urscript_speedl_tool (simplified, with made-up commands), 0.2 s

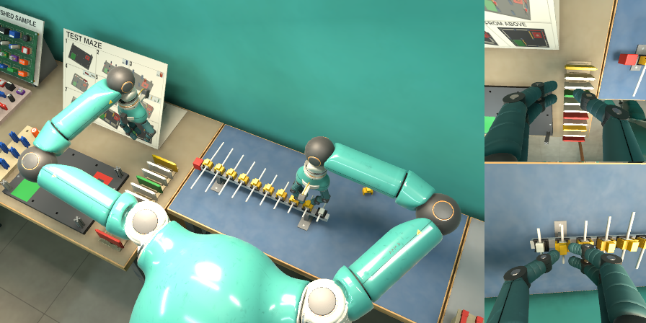R 125 1148 667, -5 100 3, -90 -6 44, 12, tips 0 -17 145, 12 13 146, -12 12 145. L -365 1094 872, 0 100 0, 88 0 -48, 24, tips 0 21 146, 12 -20 147, -12 -20 147. Base. Camera 1262, -4 82 57, 100 5 0

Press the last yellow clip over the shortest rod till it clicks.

right: speedl(in_tool([-0.063, -0.050, -0.068, -0.01, 0.00, -0.07]), a=5)
right: rq_move(215)
right: set_thumb([0.000, 0.000, 0.000])
right: set_index([0.000, 0.019, 0.003])
right: set_middle([0.000, 0.020, 0.005])
left: speedl(in_tool([0.000, 0.000, 0.000, 0.00, 0.00, 0.00]), a=5)
left: rq_move(207)
left: set_thumb([0.000, 0.000, 0.000])
left: set_index([0.000, 0.000, 0.000])
left: set_middle([0.000, 0.000, 0.000])
set_base([0.000, 0.000, 0.00])
